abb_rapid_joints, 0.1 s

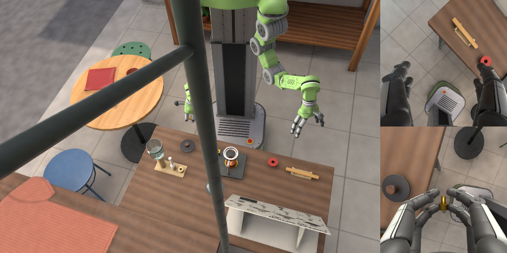R joints -9 -42 59 97 104 151 -69, 352 -209 820, 4 -21 -98, -98 -18 0, 12, tips 19 -14 147, 18 13 147, -18 15 147, -18 -16 147. L joints 36 -21 57 94 125 148 -147, 416 413 901, 29 11 -95, 57 -82 8, 126, tips 18 74 147, 18 -74 147, -18 -74 147, -18 74 147. Torso joints 659. Base. Camera 1321 169 2273, -52 -21 -83, -18 97 -13
T_ROB_R: MoveAbsJ [-8.8,-41.7,59.2,97.4,104.1,150.9,-69.3], vmax, fine, tool0;
T_ROB_R: g_MoveTo 11.8;
T_ROB_R: Set_thumb [18.9,-14.3,146.9];
T_ROB_R: Set_index [18.4,13.4,146.6];
T_ROB_R: Set_middle [-18.4,15.1,146.6];
T_ROB_R: Set_ring [-18.4,-15.7,146.9];
T_ROB_L: MoveAbsJ [35.6,-21.2,56.7,94.4,125.1,147.7,-147.1], vmax, fine, tool0;
T_ROB_L: g_MoveTo 126.1;
T_ROB_L: Set_thumb [18.4,74.0,146.6];
T_ROB_L: Set_index [18.4,-74.1,146.5];
T_ROB_L: Set_middle [-18.4,-74.1,146.5];
T_ROB_L: Set_ring [-18.4,74.1,146.5];
Set_torso [659.4];
Set_base [0.0,0.0,0.0];

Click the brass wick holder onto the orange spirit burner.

T_ROB_R: MoveAbsJ [-8.9,-41.9,59.2,97.5,104.1,150.9,-69.3], vmax, fine, tool0;
T_ROB_R: g_MoveTo 12.2;
T_ROB_R: Set_thumb [18.8,-14.5,147.0];
T_ROB_R: Set_index [18.4,13.7,146.7];
T_ROB_R: Set_middle [-18.4,-19.7,126.3];
T_ROB_R: Set_ring [-18.4,20.4,125.9];
T_ROB_L: MoveAbsJ [35.6,-21.3,56.8,94.4,125.1,147.7,-147.1], vmax, fine, tool0;
Set_base [2.0,-2.5,0.0];
